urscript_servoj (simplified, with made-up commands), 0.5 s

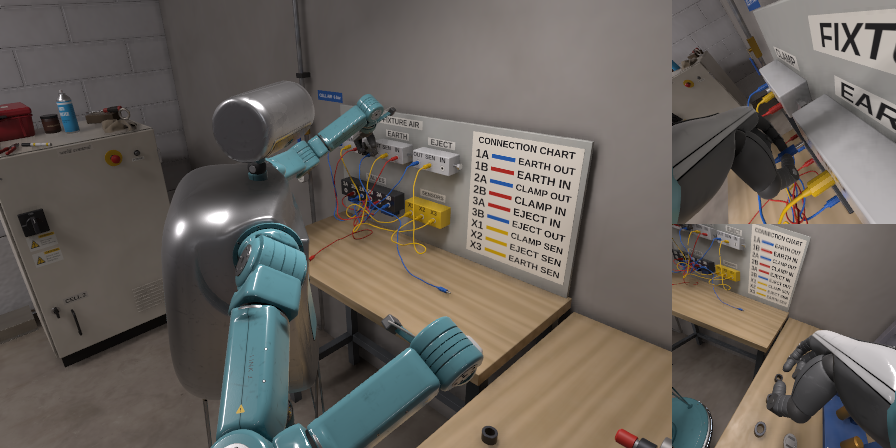R joints -27 59 50 127 103 -80 0, 312 -351 230, -18 39 -91, 91 42 0, 9, tips 18 30 106, 18 65 108, 6 43 74. L joints 73 63 -31 69 27 -113 99, 473 664 313, 29 3 -96, 45 -89 11, 1, tips 19 -34 106, 19 -56 108, 6 -45 62. Torso joints 317. Base. Camera 54 -912 790, 16 90 -41, 98 -20 -6
right: servoj([-0.4702, 1.0223, 0.8808, 2.2143, 1.8047, -1.4019, -0.0064])
right: rq_move(231)
right: set_thumb([0.018, 0.030, 0.106])
right: set_index([0.018, 0.065, 0.108])
right: set_middle([0.006, 0.043, 0.074])
left: servoj([1.2774, 1.1078, -0.5454, 1.2085, 0.4665, -1.9706, 1.7350])
left: rq_move(252)
left: set_thumb([0.019, -0.034, 0.106])
left: set_index([0.019, -0.056, 0.108])
left: set_middle([0.006, -0.045, 0.062])
set_torso([0.317])
set_base([0.000, 0.000, 0.0000])

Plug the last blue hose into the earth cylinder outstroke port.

right: servoj([-0.4696, 1.0239, 0.8791, 2.2138, 1.8045, -1.4007, -0.0057])
right: rq_move(229)
right: set_index([0.017, 0.065, 0.108])
right: set_middle([0.006, 0.044, 0.074])
left: servoj([1.2551, 1.1086, -0.5322, 1.2224, 0.4489, -1.9188, 1.7783])
left: rq_move(255)
left: set_thumb([0.019, -0.039, 0.104])
left: set_index([0.020, -0.051, 0.105])
